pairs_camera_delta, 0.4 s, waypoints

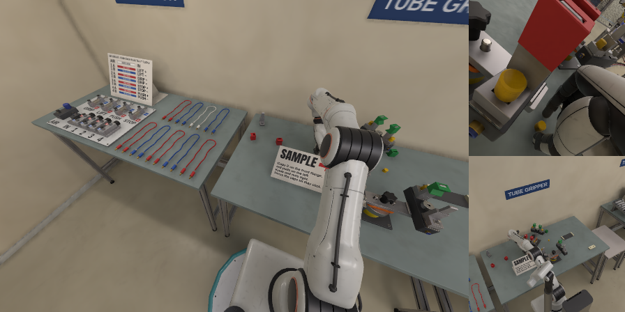R 447 8 811, 1 65 76, 36 71 -61, 15, tips 21 41 176, 22 93 178, 9 62 105, -14 57 94, -31 56 85. Base. Camera 643, 0 -65 -76

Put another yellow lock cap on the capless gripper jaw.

position x=+0 y=+0 z=+0 rotation rx=-0.1 ry=+0.0 rz=+0.0 grip=-8 thumb thumb_x=+0 thumb_y=+5 thumb_z=+0 index index_x=+0 index_y=-8 index_z=+0 middle middle_x=+0 middle_y=+0 middle_z=+0 ring ring_x=+0 ring_y=+0 ring_z=+0 little little_x=+0 little_y=+0 little_z=+0
